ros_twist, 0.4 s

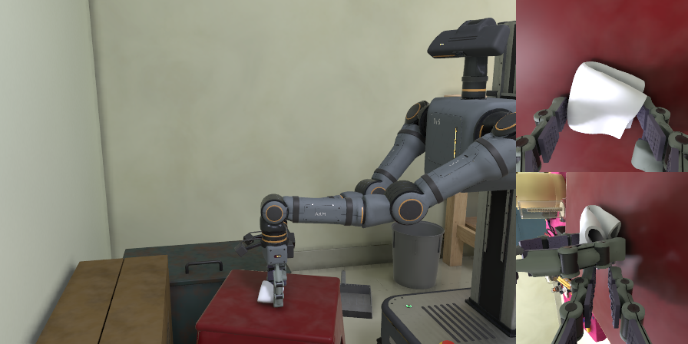R 607 44 467, 10 83 -54, -6 -54 -84, 13. L 635 95 446, 0 0 -100, 0 -100 0, 71. Camera 849 1176 1007, -16 -97 -21, -99 16 -2

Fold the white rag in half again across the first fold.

right_twist: {linear: {x: -0.021, y: -0.071, z: 0.013}, angular: {x: 0.00, y: 0.01, z: 0.00}}
right_gripper: {position: 0.028}
left_twist: {linear: {x: 0.000, y: 0.000, z: 0.000}, angular: {x: 0.00, y: 0.00, z: 0.00}}
left_gripper: {position: 0.071}
